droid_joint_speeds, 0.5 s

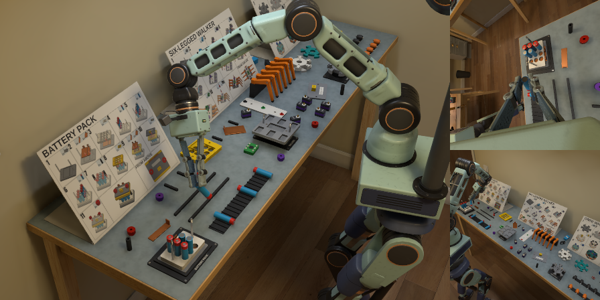R joints -3 45 12 80 30 71 -79, 523 255 175, -30 55 -78, 91 -9 -41, 17. Torso joints 405. Base. Camera 150 1352 1173, 21 -76 -61, -96 -26 1

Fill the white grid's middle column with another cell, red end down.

[0.04, 0.22, 0.25, -0.30, 0.02, 0.08, -0.56, 1.00, 0.000, 0.000, 0.000, 0.000]
